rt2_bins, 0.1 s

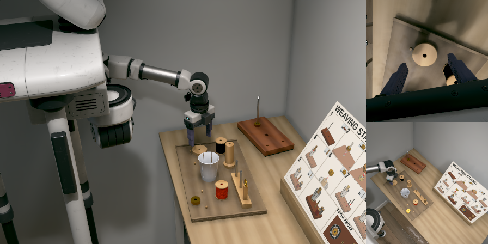R 561 262 908, 0 0 -100, 87 50 0, 77. Base. Camera 223 -1185 1857, 16 85 -51, 98 -21 -4

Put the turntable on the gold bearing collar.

0 128 128 128 128 128 128 83 128 128 128
